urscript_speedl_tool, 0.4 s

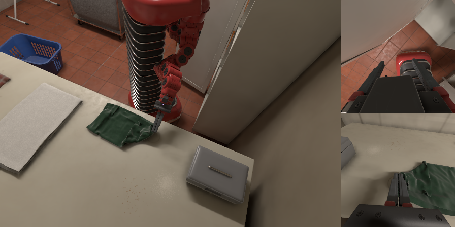R 18 789 394, -29 54 -79, -94 0 34, 2. L 335 1053 1437, 0 100 0, 38 0 -92, 80. Camera 1750, 10 84 53, 99 -12 0

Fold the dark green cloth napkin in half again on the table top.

speedl(in_tool([-0.023, -0.026, 0.024, 0.05, -0.03, -0.04]), a=5) # right
rq_move(246) # right
speedl(in_tool([0.000, 0.000, 0.000, 0.00, 0.00, 0.00]), a=5) # left
rq_move(0) # left
